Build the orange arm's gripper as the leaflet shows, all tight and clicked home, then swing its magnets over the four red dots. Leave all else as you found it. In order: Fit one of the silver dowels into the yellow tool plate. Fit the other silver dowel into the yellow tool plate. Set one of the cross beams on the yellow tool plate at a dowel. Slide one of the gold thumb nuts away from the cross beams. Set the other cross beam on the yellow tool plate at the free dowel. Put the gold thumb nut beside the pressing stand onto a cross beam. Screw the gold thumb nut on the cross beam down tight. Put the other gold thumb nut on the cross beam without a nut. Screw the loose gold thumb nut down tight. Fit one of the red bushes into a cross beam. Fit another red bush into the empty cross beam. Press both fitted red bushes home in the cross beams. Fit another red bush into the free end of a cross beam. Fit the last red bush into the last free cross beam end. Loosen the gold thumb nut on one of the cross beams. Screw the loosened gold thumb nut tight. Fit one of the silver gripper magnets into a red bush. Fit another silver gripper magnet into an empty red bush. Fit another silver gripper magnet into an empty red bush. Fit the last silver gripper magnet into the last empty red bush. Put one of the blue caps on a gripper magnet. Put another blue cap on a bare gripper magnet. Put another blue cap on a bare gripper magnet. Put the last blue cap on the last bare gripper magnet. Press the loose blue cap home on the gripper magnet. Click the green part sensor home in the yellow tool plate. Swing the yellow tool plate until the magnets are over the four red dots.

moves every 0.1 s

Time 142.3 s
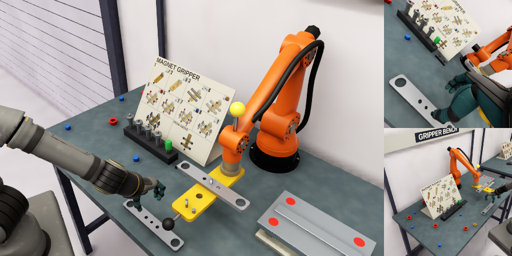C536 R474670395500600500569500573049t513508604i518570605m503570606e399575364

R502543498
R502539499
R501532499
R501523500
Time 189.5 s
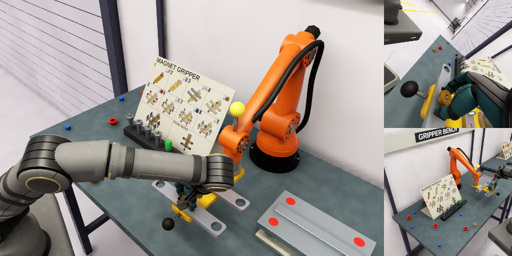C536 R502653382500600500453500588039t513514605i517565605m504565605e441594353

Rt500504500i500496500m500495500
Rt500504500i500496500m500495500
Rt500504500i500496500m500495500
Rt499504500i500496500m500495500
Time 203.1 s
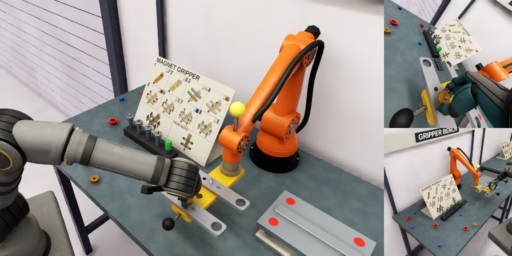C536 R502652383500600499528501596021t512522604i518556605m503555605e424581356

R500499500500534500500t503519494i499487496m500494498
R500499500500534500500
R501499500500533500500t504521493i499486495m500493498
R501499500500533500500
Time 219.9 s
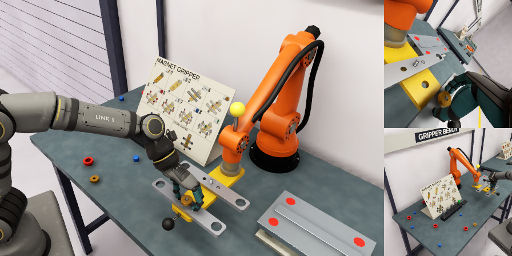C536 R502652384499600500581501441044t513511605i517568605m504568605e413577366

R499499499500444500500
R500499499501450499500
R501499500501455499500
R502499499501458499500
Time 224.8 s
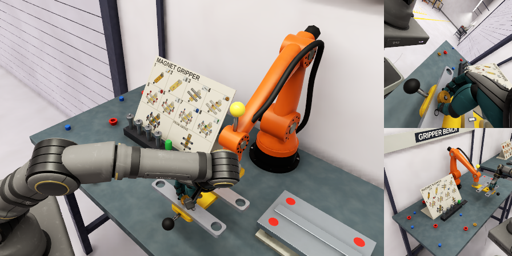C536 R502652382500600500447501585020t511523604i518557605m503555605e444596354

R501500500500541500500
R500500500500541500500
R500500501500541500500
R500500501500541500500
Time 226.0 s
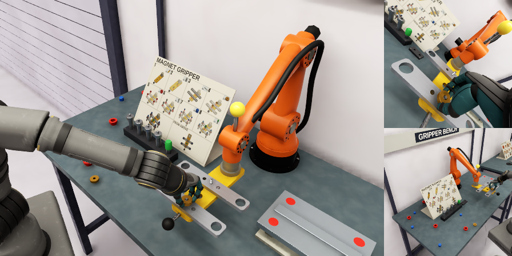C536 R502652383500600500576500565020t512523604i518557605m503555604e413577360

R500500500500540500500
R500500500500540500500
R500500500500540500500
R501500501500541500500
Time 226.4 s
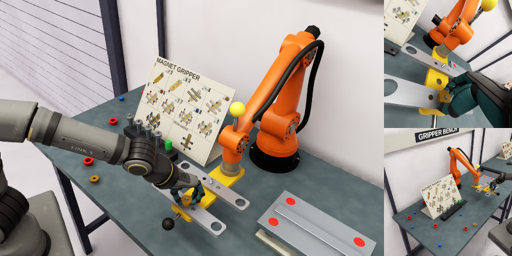C536 R501652383499600500596501529020t512523604i518557605m503555605e406576363

R501500501500541500500t505520494i498486496
R501500501499541500500
R502500501499541500500
R502500500498541499500
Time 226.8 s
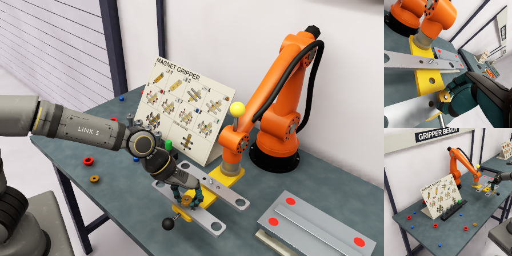C536 R502652383499600501597502477020t513523604i517557605m503555604e406576364

R502500501499541499500
R502500501499541500500
R502500501499541500500
R502499501499541500500
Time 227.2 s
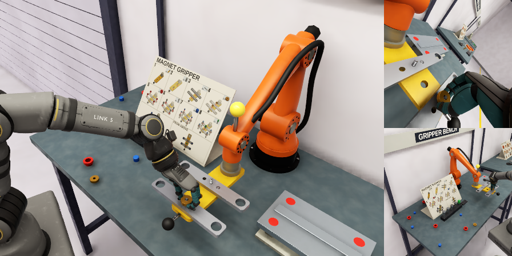C536 R502652384499600501576501435020t513523604i517557605m503555604e412577366

R502499500498541500500
R502499500499541500500
R502500500499541501500
R502500500499542501500t503520493m501495498
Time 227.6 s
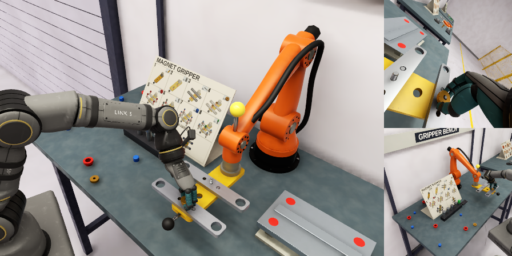C536 R502652384500600501539501408020t513523605i517557605m503555604e422581370

R502500500499539501500
R502500500499533500500
R501500500499524500500
R501500500499514500500
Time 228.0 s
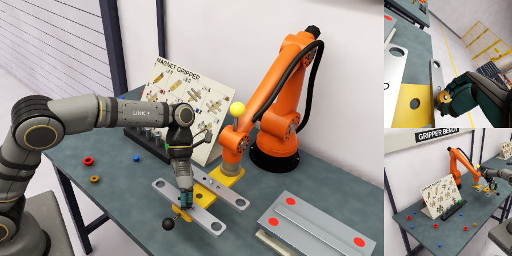C536 R503652384500600501504501400021t512523604i517557605m504555604e430586373

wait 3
Rt502512497i500491498m500496499
Rt500502500i500499500m500499500
Rt500499500i500501500m500501500
Rt500499500i500501500m500502500
Rt500498500i500502500m500502500
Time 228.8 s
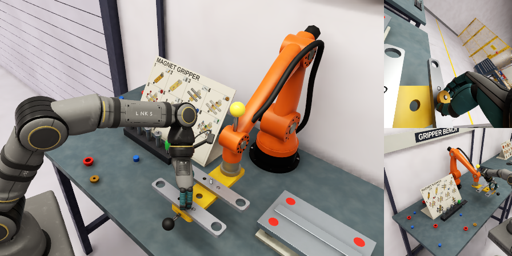C536 R503652384500600500501500400024t512521605i517559605m503556605e432587374

R501500499t500498500i500502500m500503500
Rt501491500i500508500m500508500
Rt501490500i500509500m500510500
Rt500492500i500506500m500508500
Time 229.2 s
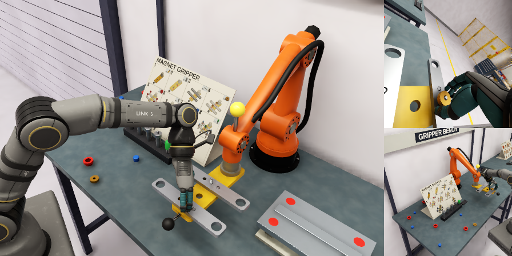C536 R503652383500600500501500400040t513513605i517567605m503566605e432587374

Rm500504500
Rt500499500
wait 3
R500500500500496500500
R501501501500487500500
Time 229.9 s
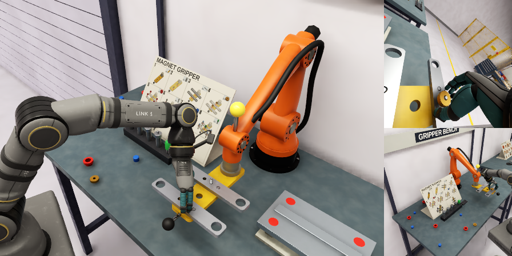C536 R503652383500600500503500400044t513511605i517568605m503568605e432587374

R501501501500474500500
R500500500501458500500
R499499500500446500500
R499498500500439500500
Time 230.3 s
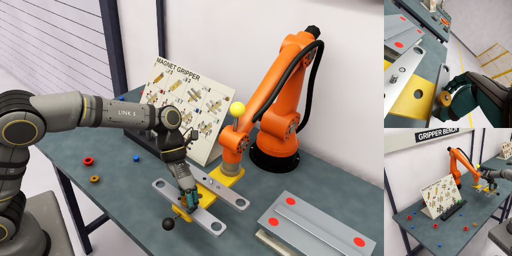C536 R503653384500600501540501408044t513511605i517568605m503568605e423581370

R499499500500438500500
R500499500500437500500
R500500500500439500500
R500499500500445500500
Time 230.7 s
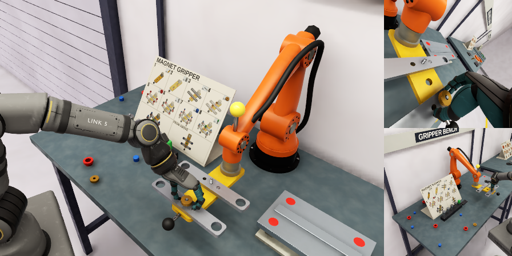C536 R502653384499600500591501458044t513511605i517568605m503568605e409576365

R501499500501451500500
R501499499501456500500
R502499498501457499500
R502499498501458499500
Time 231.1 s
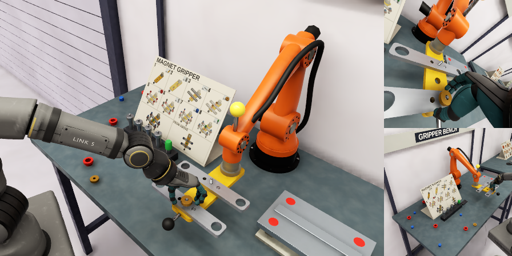C536 R501653384499600499599501517044t513511605i517568605m503568605e405575363

R503499499501455500500
R503500500501448500500
R502499501501441500500
R502499501501437499500e539512480
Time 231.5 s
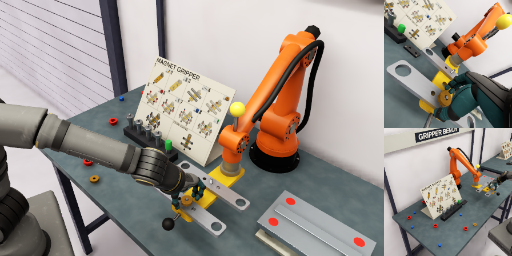C536 R501653383499600499572502569044t513511605i517568605m503568605e412577361

R501499501501436499500
R501500499501436500500
R500500499501436501500
R500500499501436501500
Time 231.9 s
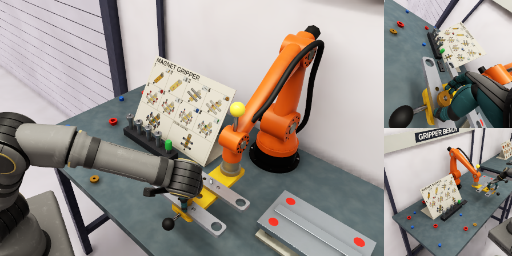C536 R502652383501600499517501599044t513511605i517568605m503568605e427583354

R500500500500436501500
R501500500500436500500
R501500500500441500500
R501500499500451500500
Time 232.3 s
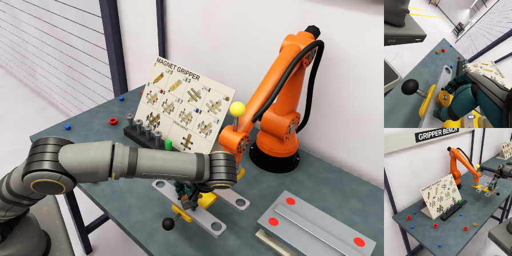C536 R502652382501600500440500580044t513511605i517568605m503568605e443595353

R500500500499466501500
R500500500499481501500
hold
R500500500
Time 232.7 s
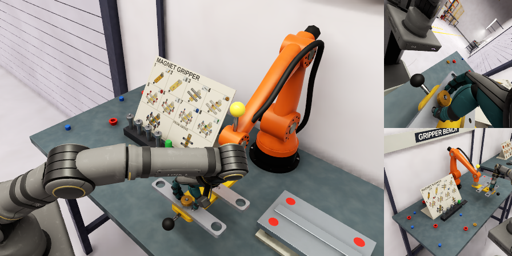C536 R503652382500600500423500564044t513511605i517568605m503568605e448601356

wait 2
Rt500505500i500495500m500495500
hold
Rt500505500
Rt500505500i501495500m500495500
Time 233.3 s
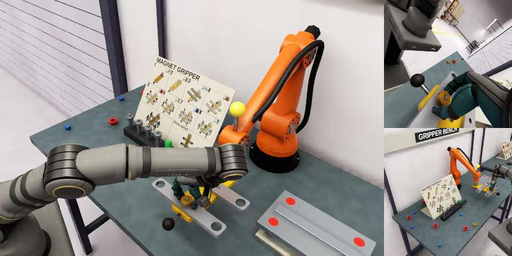C536 R503652382500600500423500564037t513515605i517564605m503564605e448601356

Rt500504500i501495500m500495500
Rt500504500i500495500
Rt500505500i500495500m500495500
Rt500505500i500495500m500495500
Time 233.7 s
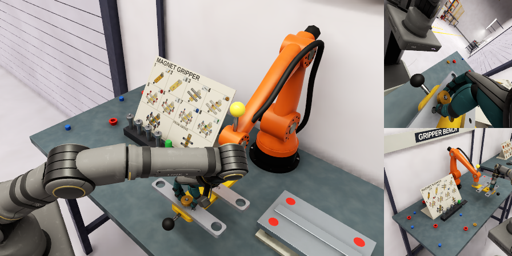C536 R503652382500600500423500564026t513520605i518559605m503558605e448601356

Rt500505500i500500499
Rt500501499i500498499m500501500
Rt500509497i499493498m500499499
Rt501516495i499488497m500496498
Rt502522493i499484496m500492498
Rm500493498
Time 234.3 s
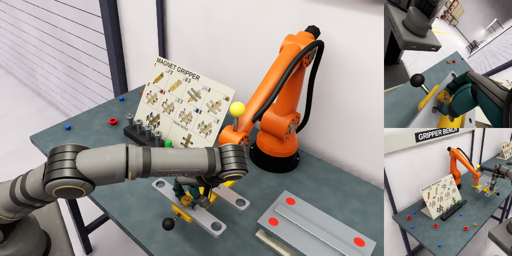C536 R503652382500600500423500564021t513522604i517557605m503555605e448601356

hold
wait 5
R500500500500503500500
R500500500500509500500
R500500500500518499500
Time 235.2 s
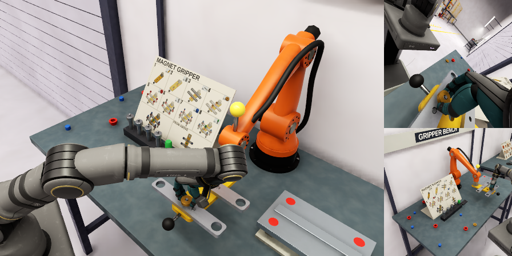C536 R503652382500600500425500567021t513522604i517557605m503555605e448601356

R500499500500528499500
R500499500500535500500
R500499500500539500500
R500499500500541500500
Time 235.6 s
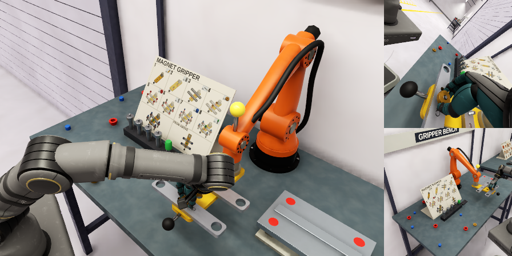C536 R502652382500600499458501591020t512522604i518557605m503554605e441594353

R500499500500541500500
R500499500500541500500
R500499500500541500500
R499499500500541500500
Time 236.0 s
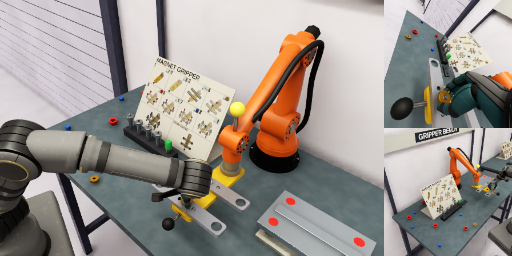C536 R502652382500600499505501600020t512522604i518556605m503554605e431586353

R500499500500541500500
R500499500500540500500
R500499500500540499500
R500500500500540499500
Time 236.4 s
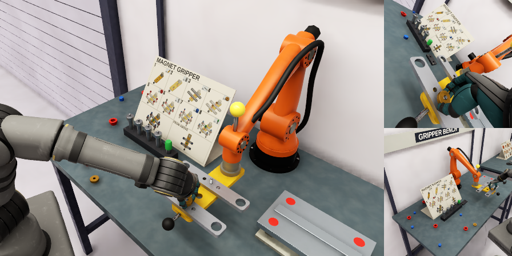C536 R502652383500600500550500587020t511522604i518556605m503554605e420580356

R500500500500541499500
R500500500500541500500
R500500500500541500500
R500500500500541500500
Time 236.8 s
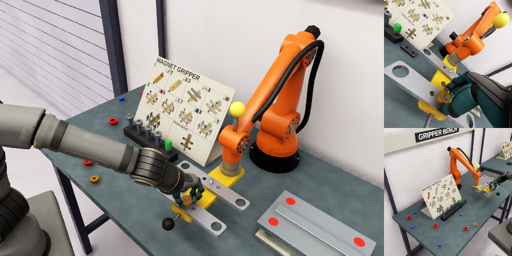C536 R502652383500600500584500554020t511523604i518557605m503554605e411576360

R499500501500540500500
R499500501500540500500t505521493i499485495
R499500501500540501500
R500500501500541500500
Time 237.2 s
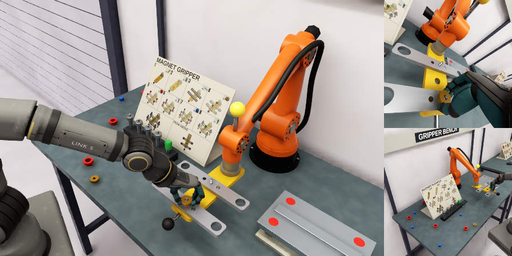C536 R502652383499600500599501511020t512523604i518557605m503555605e406575363

R500500501499541500500
R501500501499541500500
R501499501499541500500
R501499500499542500500
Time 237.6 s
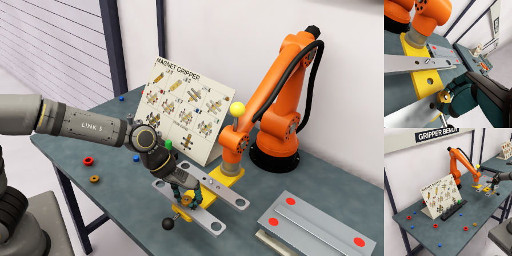C536 R502652384499600501594501465020t512523604i517557605m503555605e407576364

R501500500499542500500
R501500500499542500500
R501500500499542500500
R501500500499541500500
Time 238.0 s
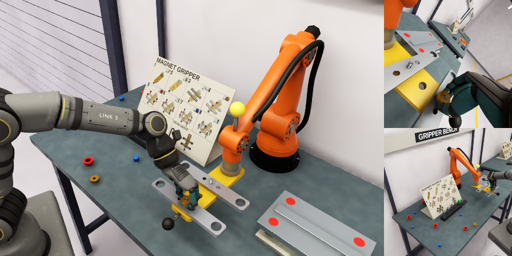C536 R502652384500600501567501426020t512523604i517557605m503554605e415578367

R501500500499541500500
R501500500499541501500
R502500500499542501500
R502500500500539501500
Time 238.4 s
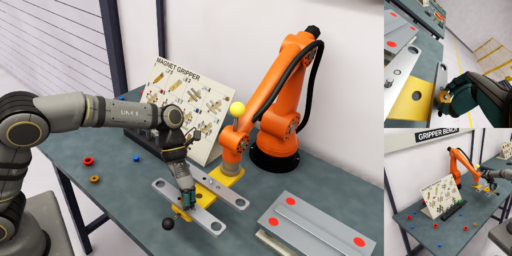C536 R502652384500600501526500404020t512523604i517557605m503554605e425582371

R502500500500532501500
R501500500500523501500
Rt506520493
hold
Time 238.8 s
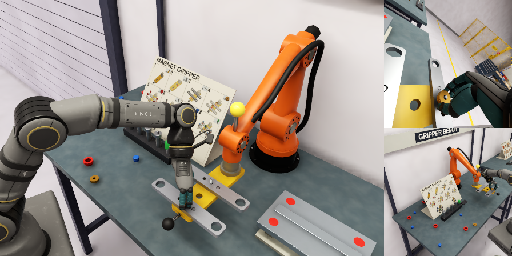C536 R503652383500600501501501400020t512523604i517557605m503555605e431586373

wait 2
Rt503512497i500491498m501497499
Rt500501500i500499500m500499500
Rt500499500i500501500m500501500
Rt500498500i500501500m500502500
Rt500498500i500502500m500502500
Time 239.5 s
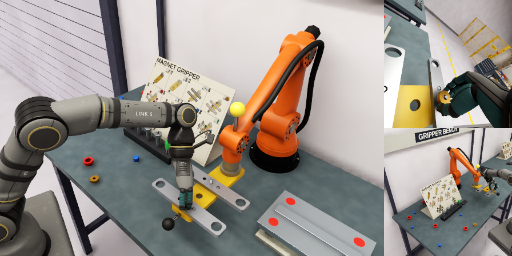C536 R503652384500600501501501400024t512521604i518559606m503556605e432587373

Rt500498500i500502500m500503500
Rt500493500i500508500m500509500
Rt501491500i500508500m500512500
Rm501509500
